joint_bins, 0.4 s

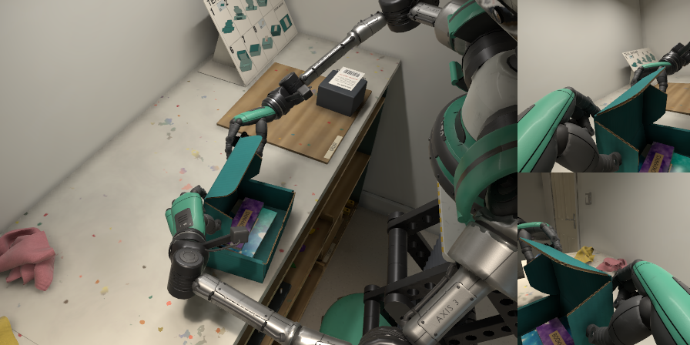R joints 74 60 -103 100 23 13 88, 494 -86 159, 2 73 -68, 85 34 40, 28, tips 15 17 124, 15 77 126, 7 44 74, -10 40 66, -21 39 59. L joints 34 38 -32 80 116 -59 -47, 513 102 179, -13 -69 -71, -59 63 -50, 28, tips 15 -17 125, 15 -77 125, 6 -43 74, -9 -40 66, -22 -39 60. Torso joints 333. Base. Camera 297 708 906, 14 -70 -70, -98 -22 2

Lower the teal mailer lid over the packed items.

116 130 140 129 129 130 116 70 128 128 128 128 128 128 128 128 128 128 128 128 128 128 128 126 128 129 129 129 127 126 70 127 127 127 129 128 128 128 128 128 128 128 128 128 128 128 128 128 128 128
